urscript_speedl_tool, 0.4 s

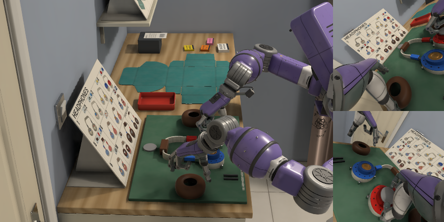R 135 928 1523, -1 100 -2, -94 -2 -35, 26, tips 16 19 106, 17 76 108, 6 45 64, -10 42 57. L 48 907 1251, -3 100 1, 85 3 -52, 96, tips 15 12 123, 23 -104 125, 7 -106 125, -10 -41 66. Base. Camera 988, -1 48 87, 100 3 0

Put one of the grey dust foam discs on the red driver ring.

speedl(in_tool([0.004, 0.004, 0.003, -0.07, 0.04, 0.00]), a=5) # right
rq_move(226) # right
set_thumb([0.000, 0.000, 0.000]) # right
set_index([0.000, 0.000, 0.000]) # right
set_middle([0.000, 0.000, 0.000]) # right
set_ring([0.000, 0.000, 0.000]) # right
speedl(in_tool([0.000, 0.000, 0.000, 0.00, 0.00, 0.00]), a=5) # left
rq_move(0) # left
set_thumb([0.000, 0.000, 0.000]) # left
set_index([0.000, 0.000, 0.000]) # left
set_middle([0.000, 0.000, 0.000]) # left
set_ring([0.000, 0.000, 0.000]) # left
set_base([0.000, 0.000, 0.000])
